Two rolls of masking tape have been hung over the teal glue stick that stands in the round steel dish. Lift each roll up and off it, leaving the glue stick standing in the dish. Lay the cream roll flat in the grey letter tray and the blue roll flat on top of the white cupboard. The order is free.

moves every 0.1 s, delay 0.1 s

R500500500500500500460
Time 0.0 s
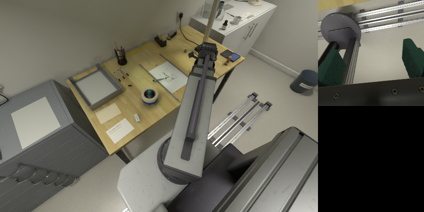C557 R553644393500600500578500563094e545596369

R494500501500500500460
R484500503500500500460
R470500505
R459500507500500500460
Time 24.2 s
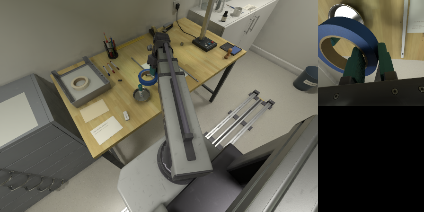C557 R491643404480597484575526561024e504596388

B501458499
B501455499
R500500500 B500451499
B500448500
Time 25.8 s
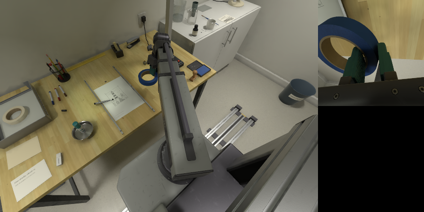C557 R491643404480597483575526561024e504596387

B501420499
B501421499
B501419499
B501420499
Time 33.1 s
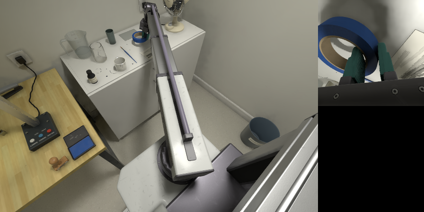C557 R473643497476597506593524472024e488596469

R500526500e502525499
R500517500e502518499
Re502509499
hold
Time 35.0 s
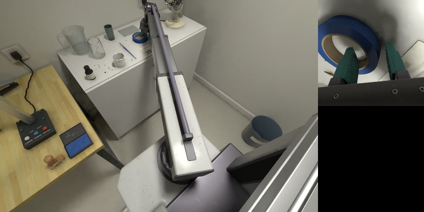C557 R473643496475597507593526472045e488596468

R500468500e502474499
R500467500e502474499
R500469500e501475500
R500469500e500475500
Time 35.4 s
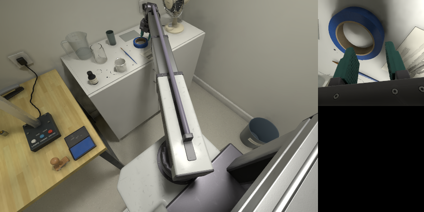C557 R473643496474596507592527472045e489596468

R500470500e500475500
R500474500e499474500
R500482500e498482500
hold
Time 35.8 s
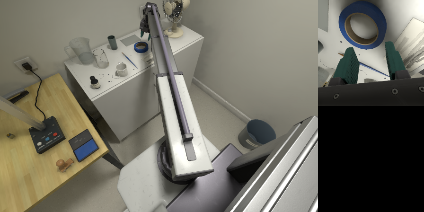C557 R473643496475597507593526472045e488596469

hold
hold
hold
hold
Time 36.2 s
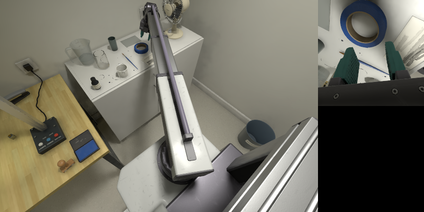C557 R473643496475597507593526472045e488596469

hold
hold
hold
hold
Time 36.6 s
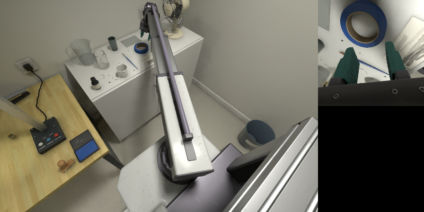C557 R473643496475597507593526472045e488596469

hold
hold
hold
hold
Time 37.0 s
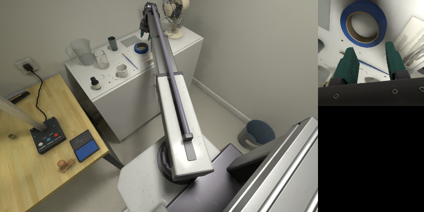C557 R473643496475597507593526472045e488596469

done
